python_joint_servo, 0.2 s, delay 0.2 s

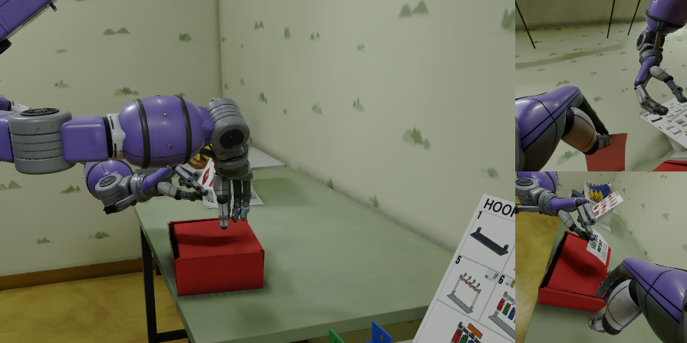R joints 115 55 -84 60 121 -76 -62, 581 -333 974, -6 3 -100, 44 90 0, 31, tips 15 24 125, 21 70 125, 4 70 125, -12 71 122. L joints 94 16 -100 98 132 61 -68, 569 -157 985, 78 -48 -41, -35 21 -91, 0, tips 15 -38 124, 17 -49 125, 6 -44 67, -10 -41 59. Torso joints 407. Base. Camera 329 -1431 1305, 27 94 -21, 96 -28 -3
right.servo_j([2.005, 0.965, -1.474, 1.046, 2.116, -1.332, -1.084])
right.gripper.move(0.031)
right.move_thumb(0.015, 0.024, 0.125)
right.move_index(0.021, 0.070, 0.125)
right.move_middle(0.004, 0.070, 0.125)
right.move_ring(-0.012, 0.071, 0.122)
left.servo_j([1.643, 0.271, -1.739, 1.715, 2.309, 1.057, -1.194])
left.gripper.move(0.000)
left.move_thumb(0.015, -0.038, 0.124)
left.move_index(0.017, -0.049, 0.125)
left.move_middle(0.006, -0.044, 0.067)
left.move_ring(-0.010, -0.041, 0.059)
torso.move(0.407)
base.move(0.000, 0.000, 0.000)

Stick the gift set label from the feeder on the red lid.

right.servo_j([1.987, 0.934, -1.471, 1.066, 2.100, -1.293, -1.048])
right.gripper.move(0.030)
right.move_thumb(0.015, 0.024, 0.124)
right.move_index(0.021, 0.069, 0.125)
right.move_ring(-0.013, 0.072, 0.122)
left.servo_j([1.615, 0.276, -1.752, 1.691, 2.254, 1.039, -1.152])
left.move_thumb(0.017, -0.043, 0.123)
left.move_index(0.018, -0.045, 0.124)
